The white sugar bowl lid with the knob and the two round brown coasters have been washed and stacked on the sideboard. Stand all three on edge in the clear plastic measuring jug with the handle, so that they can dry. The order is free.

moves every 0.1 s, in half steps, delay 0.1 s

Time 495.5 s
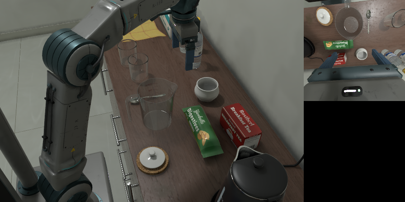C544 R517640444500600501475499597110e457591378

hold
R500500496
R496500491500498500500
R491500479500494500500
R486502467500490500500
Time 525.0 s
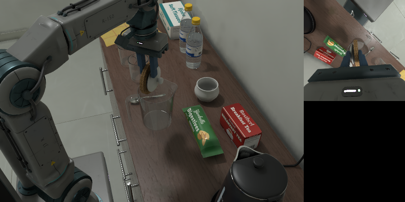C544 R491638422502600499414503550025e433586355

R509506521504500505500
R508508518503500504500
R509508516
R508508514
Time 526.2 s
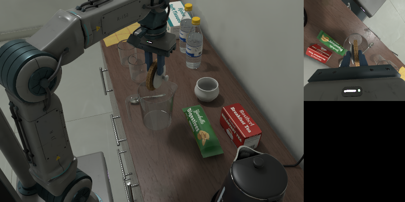C544 R495643430498600501414498550025e439587363

hold
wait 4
R500502500
R500506500
R499512497
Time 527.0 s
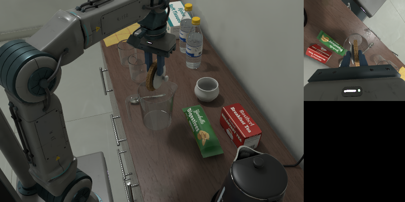C544 R495643430499600501414498550025e439587363

R500518496
R499524497
R498528499
R497534501
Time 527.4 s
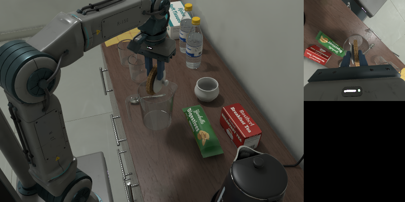C544 R495647430499600501414498550025e439587362

R499536502
R500538500
R498540499
R499540497
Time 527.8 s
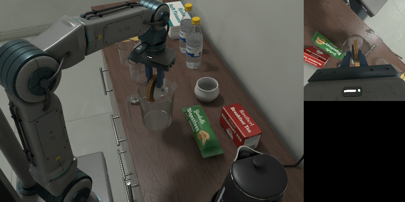C544 R495655430498600501414498550025e439587363

R499542497
R501542498
R502538501
R502536501
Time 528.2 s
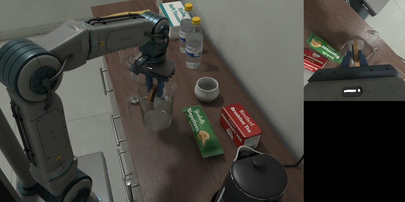C544 R495664429499600501414498550025e440587363

R500534500
R500528500
R502522501
R502514501
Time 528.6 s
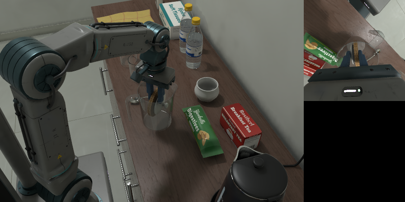C544 R495672430499600501414498550025e441587365

R500508500
hold
hold
R500500500
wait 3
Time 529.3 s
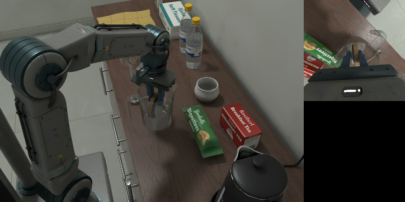C544 R495673430499600501414498550025e441587366

hold
R500502500
R497506501
R497510501
R497510501
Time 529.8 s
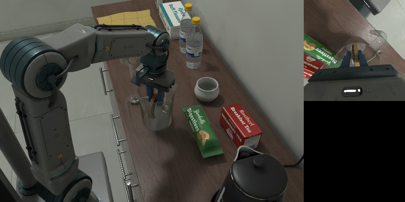C544 R495674430499600501414498550025e441587366

R500510500
R498510499
R500510500
R500510500
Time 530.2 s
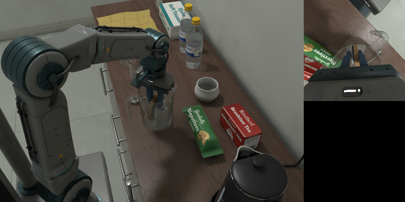C544 R494676430499600501414498550025e442587366

R500510500
R501508498
R501506498
R501506498
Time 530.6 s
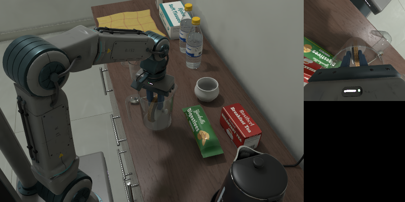C544 R495679430499600501414498550025e442587367

R500506500
R500504500
R500504500
hold
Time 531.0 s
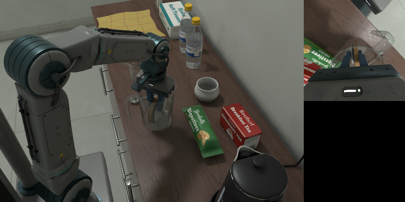C544 R495680430499600501414498550024e443587368

R499502497
R499502497
R500504500
R500504500
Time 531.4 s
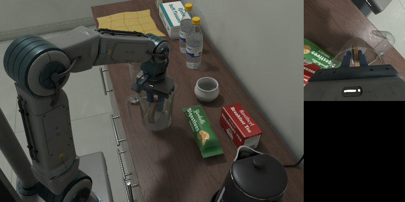C544 R495680429499600501414498550025e443587367

R500500500
hold
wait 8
R500500500500500500515
R500502500500500500507
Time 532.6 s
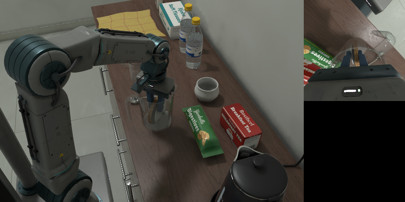C544 R495680429499600501414498550025e443587368

hold
hold
R500500500500500500508
hold
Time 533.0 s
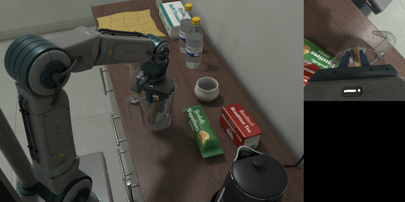C544 R495681429499600501414499550032e443587368

hold
hold
hold
hold
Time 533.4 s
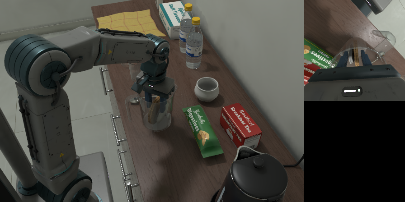C544 R495680430499600501414499550040e443587368

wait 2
R500496500
R500492500
R500488500
R498484499
R499480497
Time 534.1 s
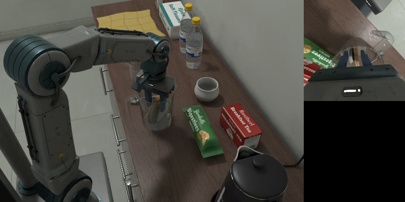C544 R495679430499600501414499550040e442587367

R501476498
R503470499
R500466500
R501462498
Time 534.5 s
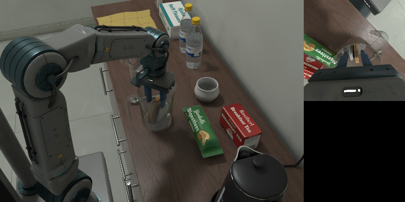C544 R495674429499600501414499550040e441587366

R503458499
R502454501
R498450499
R500448500
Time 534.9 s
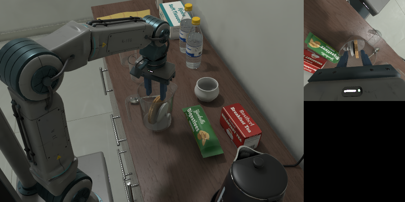C544 R495665429499600501414499550040e440587364

R502446501500500500521
R500446500
R498448499500500500535
R498450499
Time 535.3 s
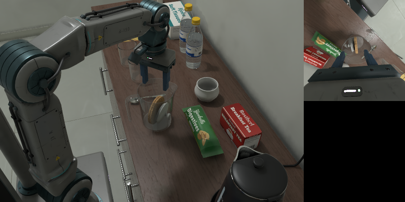C544 R495653429499600501414499550061e439587362

R502454501500500500525
R502458501
R502464501
R499472502
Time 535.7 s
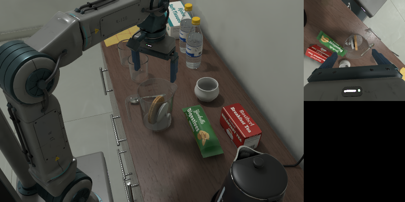C544 R495643429499600501414499550110e438587362

R497476501
R497480501
R497484501
hold
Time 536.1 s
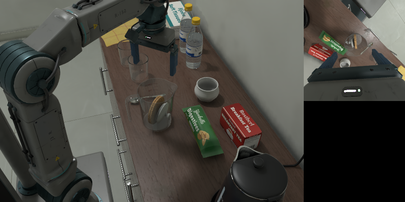C544 R494638429499600501414499550110e438587362

R500498500
hold
hold
hold
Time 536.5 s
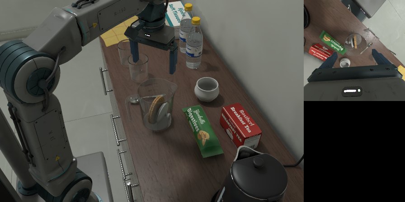C544 R494637430499600501414499550110e438587362

hold
hold
hold
hold
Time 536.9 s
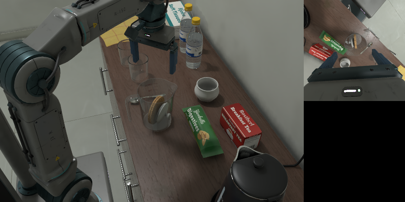C544 R494637430499600501414499550110e438587362

hold
